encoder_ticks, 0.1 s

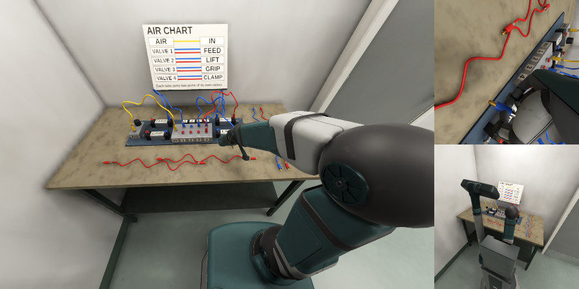R joints -16 -1 134 6 -80, 505 93 939, 58 -45 -67, 27 89 -37, 1, tips 19 35 106, 19 56 107, 7 45 63. Torso joints 524. Base. Head 0 49. Camera 18 172 1473, 66 0 -75, -1 -100 0
1870,2042,3571,2118,1137,1,19,35,106,19,56,107,7,45,63,524,0,0,2048,2043,2601

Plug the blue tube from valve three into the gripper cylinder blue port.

1790,2063,3557,2076,1179,0,21,55,93,23,37,94,7,45,63,524,0,0,2048,2043,2601
